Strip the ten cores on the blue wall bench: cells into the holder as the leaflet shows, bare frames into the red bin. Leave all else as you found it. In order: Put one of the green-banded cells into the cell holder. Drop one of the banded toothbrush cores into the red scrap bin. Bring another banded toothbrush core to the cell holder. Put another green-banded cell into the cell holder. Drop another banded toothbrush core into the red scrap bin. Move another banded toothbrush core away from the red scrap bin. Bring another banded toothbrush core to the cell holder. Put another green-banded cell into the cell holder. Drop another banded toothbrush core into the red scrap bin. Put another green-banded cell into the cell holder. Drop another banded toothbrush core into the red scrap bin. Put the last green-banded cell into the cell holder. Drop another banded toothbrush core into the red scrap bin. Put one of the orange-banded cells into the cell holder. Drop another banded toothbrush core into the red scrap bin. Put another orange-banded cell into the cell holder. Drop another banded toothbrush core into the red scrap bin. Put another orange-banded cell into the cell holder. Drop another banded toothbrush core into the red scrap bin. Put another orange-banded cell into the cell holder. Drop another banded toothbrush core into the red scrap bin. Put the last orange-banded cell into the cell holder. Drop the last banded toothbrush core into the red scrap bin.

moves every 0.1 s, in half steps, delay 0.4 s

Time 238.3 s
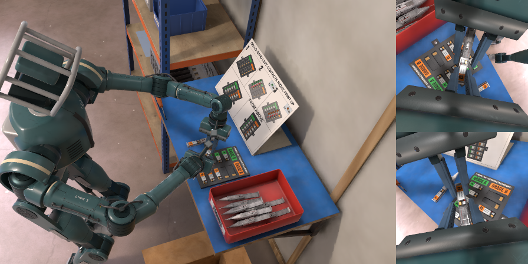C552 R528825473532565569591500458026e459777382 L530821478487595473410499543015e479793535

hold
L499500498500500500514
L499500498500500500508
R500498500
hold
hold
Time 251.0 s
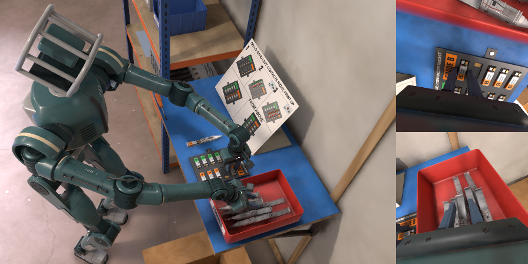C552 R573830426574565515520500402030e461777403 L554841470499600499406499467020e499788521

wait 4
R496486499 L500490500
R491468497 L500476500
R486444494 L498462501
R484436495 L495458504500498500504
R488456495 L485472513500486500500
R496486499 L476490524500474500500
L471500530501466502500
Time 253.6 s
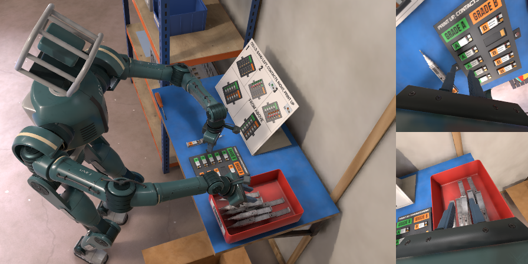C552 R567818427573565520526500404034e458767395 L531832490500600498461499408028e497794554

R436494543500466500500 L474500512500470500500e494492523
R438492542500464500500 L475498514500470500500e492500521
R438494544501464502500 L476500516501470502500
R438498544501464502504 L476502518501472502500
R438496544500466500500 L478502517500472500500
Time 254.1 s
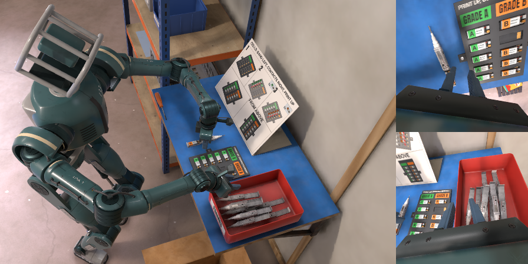C552 R550816441563565543557499418034e450767383 L524832494501600499491499400028e495793562

R436496545500466500500 L478502517500470500504
R436490543500466500500 L477502515500470500500
R439490540501466502500 L477506513500472500500
R451494532501474502500 L480520510500478500497
R470496520500482500503 L486536509501486502500
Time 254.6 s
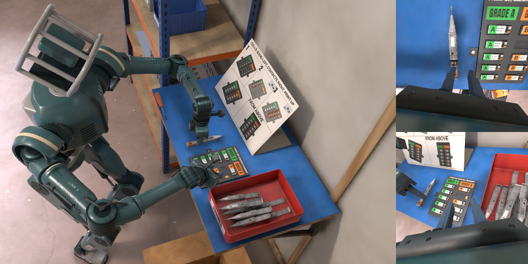C552 R533815453546565560580499440038e446771377 L518832498501600499519499402028e493794567

R486498510 L495542504
R495502504501498502496 L500540500498498501500
L502524499
L500508500
hold
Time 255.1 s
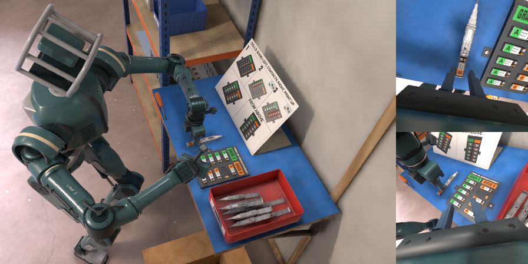C552 R523813460533565568590499457041e445773376 L514837501500600499535499406029e490797571

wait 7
L499502502
L499502504500502500500
L499502504
hold
hold
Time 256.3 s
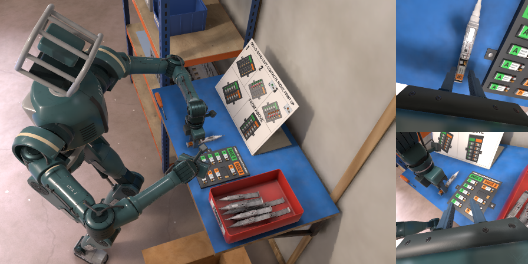C552 R522813460532566568590500457036e445773376 L514841501500600498536498407029e489799571

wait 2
L500500500502500499471
hold
L500500500500500500500
L500500500
hold
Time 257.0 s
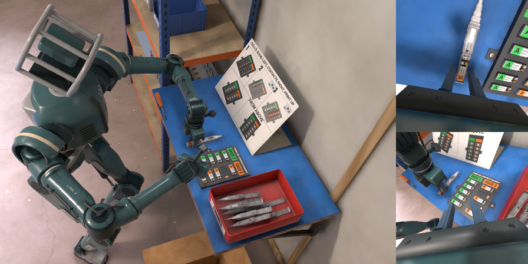C552 R522813460532566568590500457036e445773376 L514842502501600499535499406029e489799572

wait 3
L499484498
L499468498
L501458498500506500500
L503458497500514500500
L508472498500524500500
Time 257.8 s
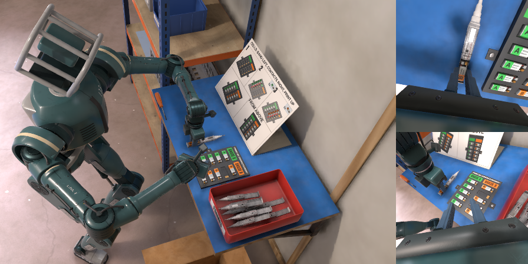C552 R522813460532566568590500457036e445773376 L514842501501600499535499406015e489799572

L509486495500530500500
L509494495500534500500
L508494493500534500500
L508494493500534500500
L508492493500534500500
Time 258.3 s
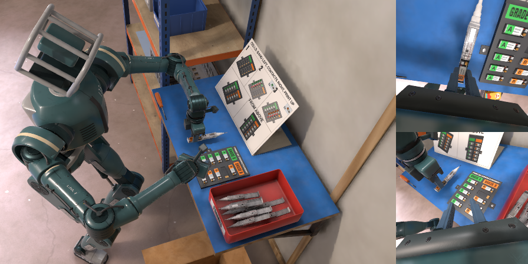C552 R522813460532565568590500457036e445773376 L514833501500600499522499403015e491795570

L509492495500534500500e507486496
L509494495500534500500
L509494495500534500500
L508492493499534498500
L510492493499534498500
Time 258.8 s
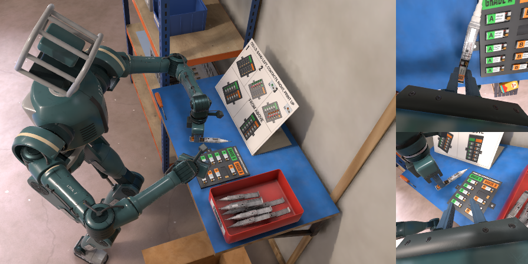C552 R522813460532566568590500457036e445773376 L517831499500600499494499400015e493794568

L510494491500536500500
L508494493500536500500
L509494495500534500500
L508494493500534500500
L508496493500534500500
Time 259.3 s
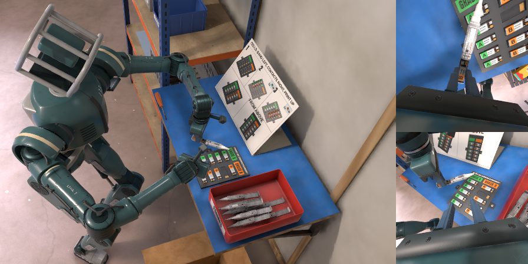C552 R522813460532566568590500457036e445773376 L519829498500600498462499407015e494792567

L508496493500534500500
L509494495500534500500
L511492495499534498500
L510492493499534498500
R501498502 L508492491500534500500
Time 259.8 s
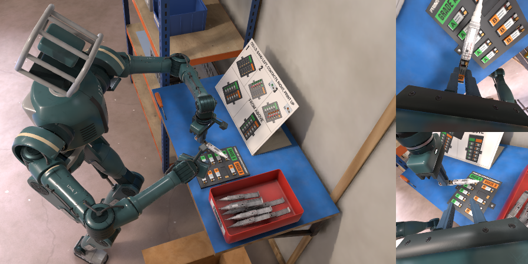C552 R522813460532566568590500457036e445773376 L522828496499600499432498427015e496790564

L509492489500534500500
R501500504 L510494486500534500500
R503502503 L510494486500534500500
R503504503 L510494486500534500500
L510494484500534500500
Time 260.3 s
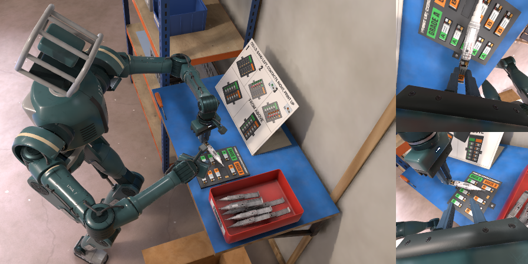C552 R522813460532566568590500457036e445773376 L524826494499600499412498452015e497788561

R499502502 L508494485500534500500
R499502502 L508494485499534498500
R501502502 L509494487499536498500e507486488
R501502502 L509494487500534500500
R501500502 L510494486500534500500
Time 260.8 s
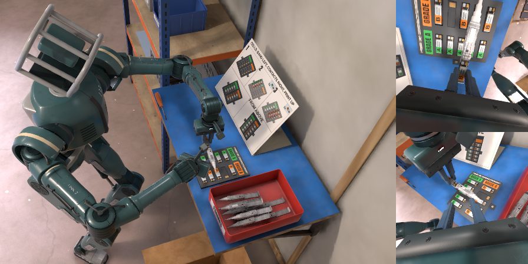C552 R523813461532566568590500457036e445774377 L527824491498600499402498479015e498787557

R501500504 L510494484500534500500
L508494485500534500500
R501504504500500500503 L508496485500534500500
R504508507 L507496483499532498500
R509514514500500500497 L504494480499528498500
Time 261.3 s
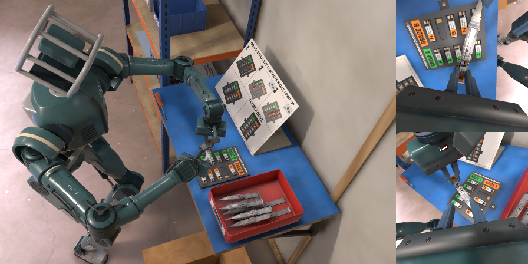C552 R523814462532565568590500457036e446774377 L530823487499600500401499515015e500784553

R516532531 L494494473500516500500
R522548545500500500497e529518539 L486494467
R520546544e526516538 L485494471
R516530531 L490496480
R509516514 L495498489
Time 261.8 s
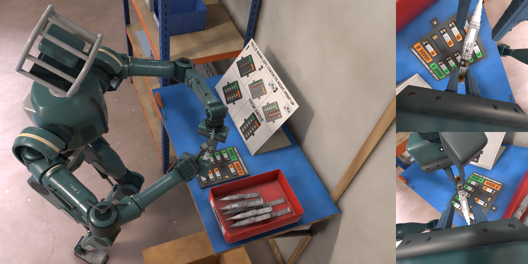C552 R524816464532566568590500457033e448776381 L532821482499600500409499542015e501783547

R504504505
hold
L500500500
hold
hold
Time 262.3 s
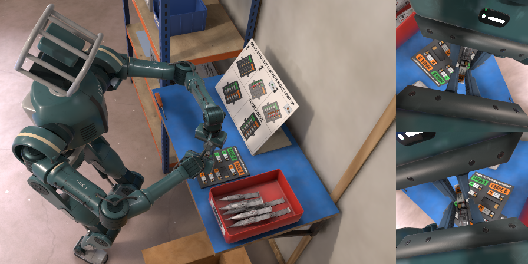C552 R528825472532566568591500458032e453779387 L529820476499600501410499543015e501782544

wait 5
R497498497
R496498495500500500468
hold
hold
hold
R498500501
hold
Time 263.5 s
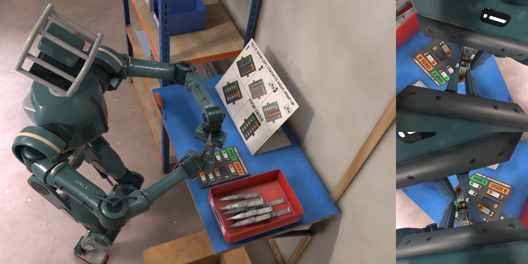C552 R528825472532566568590500457027e452779386 L529820476499600501409499542015e501782544

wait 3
L500496500
L502492499
L502488499
R499504498500500500500 L502486499
L500486500e502486501
L500484500e503480503
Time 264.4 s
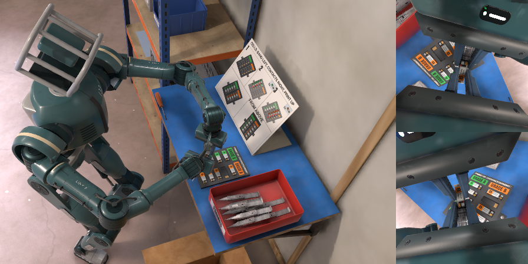C552 R528824472532565569591500458020e452778386 L529820476499600501410499543015e501782544

L500482500e503476503
R501500502 L500490500
L500494500
L498494501
L500492500
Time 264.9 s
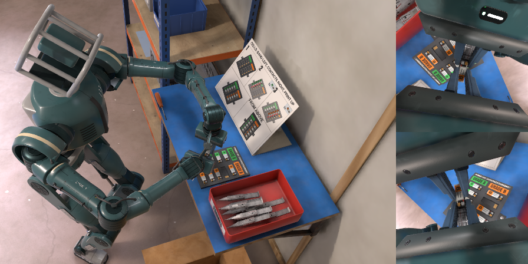C552 R528825472532565569591500458020e452779386 L529817476499600500409499542015e502778544

hold
hold
hold
R506496486500506500500 L501498502
R513492469500512500500 L501494502
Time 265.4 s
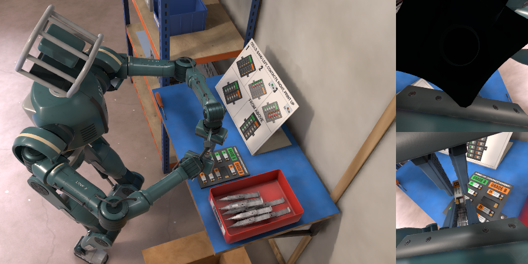C552 R528825472532565569591500458020e452779386 L529815476499600500409499542015e502777544

R525490453500520500500 L502492499500496500500
R537492443500526500500 L505496496500490500500
R553492434500530500500 L515506493500480500500
R562494429500530500500 L522516489500472500500
R566494430500532500500 L525520486500468500500
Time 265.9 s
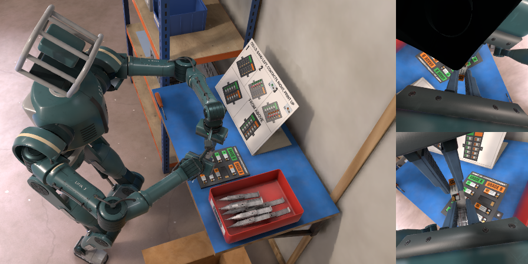C552 R530824467536565567588500452020e451777384 L529814476499600500409499542015e502777544

R565494432499532498500 L526518484500468500500
R565496432498532499500e510482514 L526518484500468500500
R567498431498532501500e515486521 L527518485499468498500
R565496432500532500500e517492522 L528518487499468498500
R561498433500532500500e515494523 L528520487500468500500
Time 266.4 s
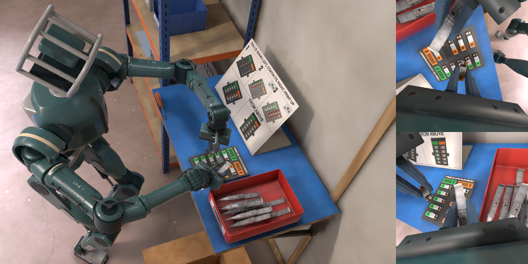C552 R543822451551565556573501432020e450775383 L533816474498600500403498524015e502778540

R564494430499532498500 L527516485500468500500
R566492430500532500500 L526512484499466498500
R566496430500532500500 L524516484499466498500
R564502435500530500500 L524522484500470500500
R543524457498524499500 L519538492500480500500e495506478
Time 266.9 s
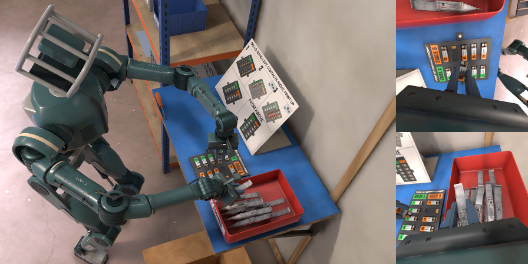C552 R562821431566565536548500412020e455773390 L541822470498600500400498491015e502779531

R520550483498516501500 L508554498
R510552497500510500500 L500554500500498500500
R504544501500506500500 L500544500
R502522501 L502522499
R500508500500502500500 L500506500
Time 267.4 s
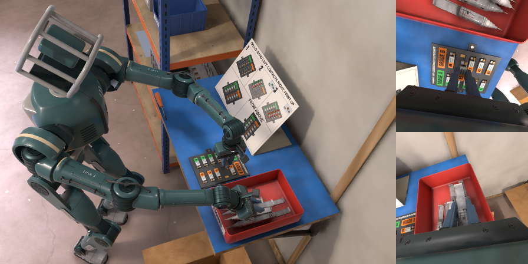C552 R576823416574565519525500403020e461778404 L547829467499600500406498467015e501781525

hold
hold
hold
hold
hold
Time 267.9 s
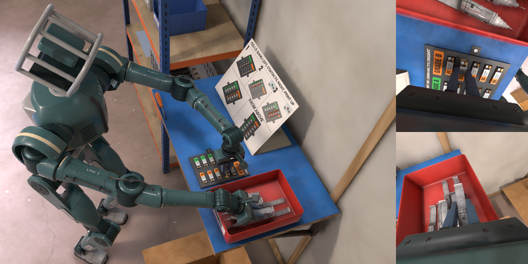C552 R577831416574565515521500402020e462781407 L547836467498600500406498466015e500784525

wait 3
R500500500500500500515 L499502502
R500500500500500500510 L497504505
L497508505
L498510501
L499512498
L499512498
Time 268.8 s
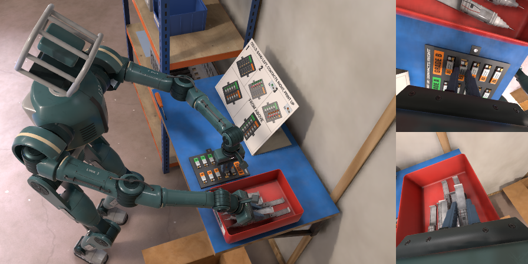C552 R577831416574565515520500402026e462781407 L547836467499600500406498467015e500784525

L500510500
L500510500
L500510500
L500508500
L501506502
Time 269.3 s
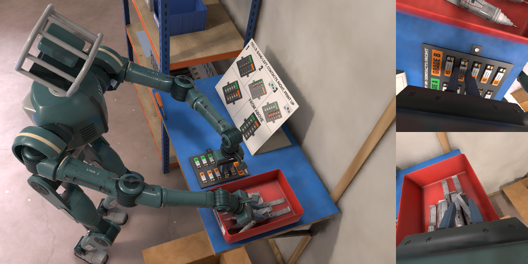C552 R577831416574565515520500402030e462781407 L546839467498600500406498466015e500786525

L500506500
hold
L500500500500500500500
hold
hold
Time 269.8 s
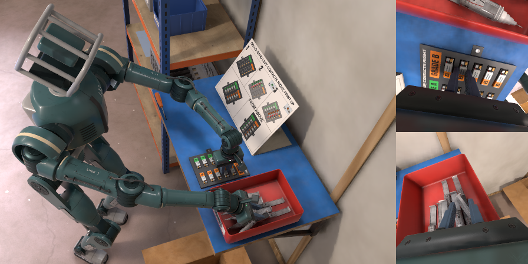C552 R577831416574565515520500402030e462781407 L546841467499600499406498467015e500786525

hold
hold
hold
L500500500500500500515
L500500500500500500505
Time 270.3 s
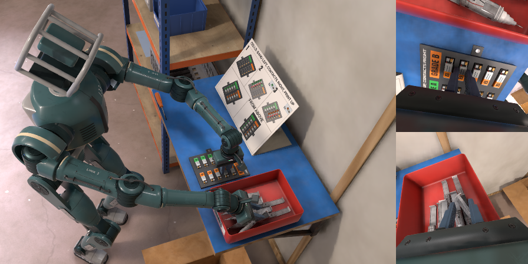C552 R577831416574565515520500402030e462781407 L546841467499600499406499467015e500787526

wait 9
R495488497 L498486501
R490472495500500500505 L496470501500500500504
R479452494 L495450504
R470442497500500500505 L492440507500500500516
R461436495 L483436514
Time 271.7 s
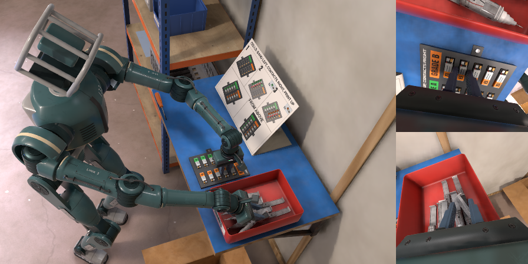C552 R577831416574565515520500402030e462780406 L546841467499600499406498467020e500786526

R453438496500500500514 L474440518500500500517
R453448496 L467448521
R456462499501500502519 L460456521501500502519
R456472501 L461462522
R456474501500498500519 L465464523500500500519e502482535
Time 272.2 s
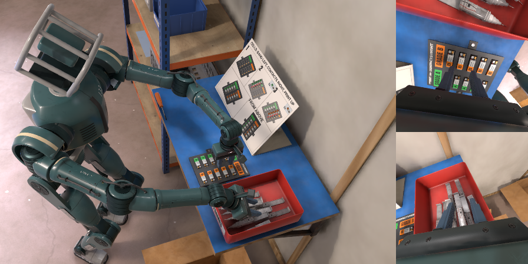C552 R569817414575565515520499402041e455765390 L543826469499600499406499467041e502781532

R456474501 L463464522e502470539
R454474501500500500519 L458464521501500502519e501466537
R453474502501500502500e466468477 L456464520e500464534
R454472501501500502517 L458462519501500502518e497464532
R459470502 L462462520e496464528
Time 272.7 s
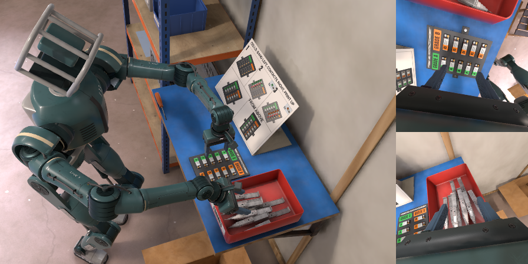C552 R557807414575565515521499402077e446754381 L533815475500600499406499467077e502777542

R463476503500500500509 L466470519500500500509e496468526
R471482501 L474476516e496476520
R480488498 L481480512
R489496499 L490490507
hold
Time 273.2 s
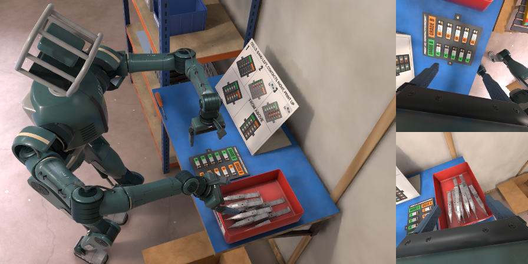C552 R545800414574565515520500402108e438746375 L522805481499600499406499466108e501767551

hold
hold
hold
hold
hold
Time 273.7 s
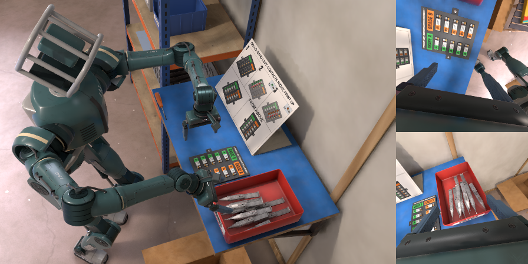C552 R542797414574565515520500402110e435745374 L519802483499600499406499466110e501766553

hold
hold
hold
hold
hold
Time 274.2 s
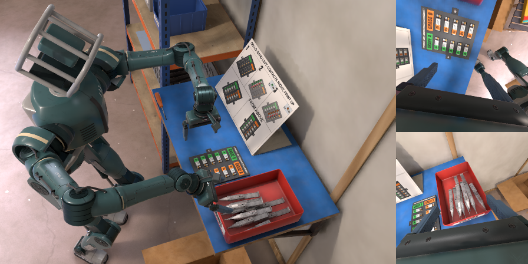C552 R542797414574565515520500402110e435745374 L519802483499600499406499466110e501766553

hold
hold
hold
hold
hold
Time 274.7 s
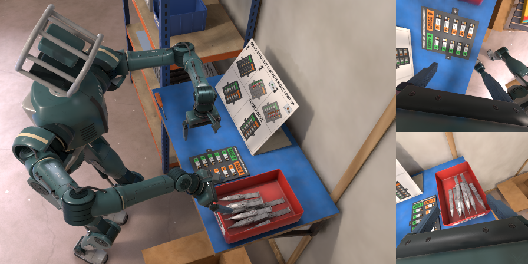C552 R542797414574565515520500402110e435745374 L519802483499600499406499466110e501766553

done
